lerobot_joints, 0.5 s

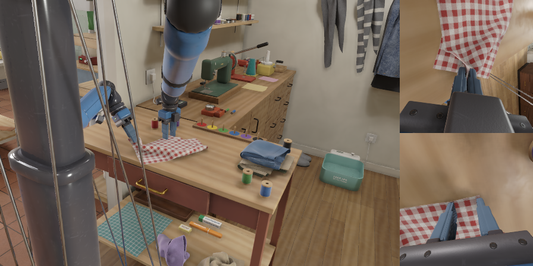R joints -36 49 24 0 -72 138, 557 131 836, 0 0 -100, 98 -21 0, 36. L joints 18 -9 109 36 -106 -35, 375 177 873, 4 -58 -81, -44 -74 51, 6. Torso joints 738. Base. Camera -492 -530 1419, 82 40 -42, 46 -88 7
{"right_j1.pos": -36.1, "right_j2.pos": 48.8, "right_j3.pos": 23.5, "right_j4.pos": -0.3, "right_j5.pos": -72.3, "right_j6.pos": 138.1, "right_grip.pos": 39, "left_j1.pos": 17.8, "left_j2.pos": -9.0, "left_j3.pos": 108.6, "left_j4.pos": 36.3, "left_j5.pos": -105.6, "left_j6.pos": -34.9, "left_grip.pos": 7, "t1.pos": 738.1, "forward.pos": 0.0, "left.pos": 0.0, "turn_left.pos": 0.0}

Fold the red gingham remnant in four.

{"right_j1.pos": -36.1, "right_j2.pos": 50.5, "right_j3.pos": 19.2, "right_j4.pos": -0.3, "right_j5.pos": -69.8, "right_j6.pos": 138.1, "right_grip.pos": 39, "left_j1.pos": 17.8, "left_j2.pos": -9.0, "left_j3.pos": 108.6, "left_j4.pos": 36.3, "left_j5.pos": -105.6, "left_j6.pos": -34.9, "left_grip.pos": 7, "t1.pos": 738.0, "forward.pos": 0.1, "left.pos": 0.1, "turn_left.pos": 0.0}
